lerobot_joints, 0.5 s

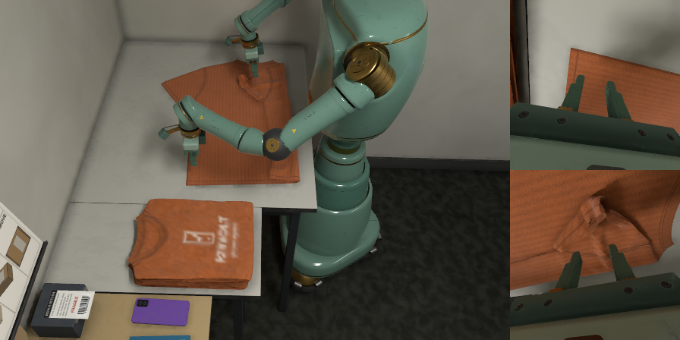R joints 36 58 -55 119 103 -115 90, 320 -282 93, -17 0 -99, 0 -100 0, 44. L joints 52 15 -46 67 81 -118 73, 541 162 80, 0 -1 -100, 1 -100 1, 34. Torso joints 395. Base. Camera 407 1237 1255, -4 -65 -76, -100 4 2
{"right_j1.pos": 35.6, "right_j2.pos": 57.9, "right_j3.pos": -54.7, "right_j4.pos": 118.9, "right_j5.pos": 103.0, "right_j6.pos": -115.2, "right_j7.pos": 90.4, "right_grip.pos": 40, "left_j1.pos": 51.7, "left_j2.pos": 15.0, "left_j3.pos": -45.8, "left_j4.pos": 66.9, "left_j5.pos": 80.7, "left_j6.pos": -117.6, "left_j7.pos": 72.5, "left_grip.pos": 31, "t1.pos": 395.1, "forward.pos": 0.0, "left.pos": 0.0, "turn_left.pos": 0.0}

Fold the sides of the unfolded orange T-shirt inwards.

{"right_j1.pos": 31.0, "right_j2.pos": 58.7, "right_j3.pos": -52.6, "right_j4.pos": 121.6, "right_j5.pos": 96.4, "right_j6.pos": -111.8, "right_j7.pos": 89.0, "right_grip.pos": 31, "left_j1.pos": 51.7, "left_j2.pos": 15.1, "left_j3.pos": -45.8, "left_j4.pos": 67.3, "left_j5.pos": 80.8, "left_j6.pos": -117.9, "left_j7.pos": 72.8, "left_grip.pos": 31, "t1.pos": 394.3, "forward.pos": 0.1, "left.pos": 0.0, "turn_left.pos": 0.0}
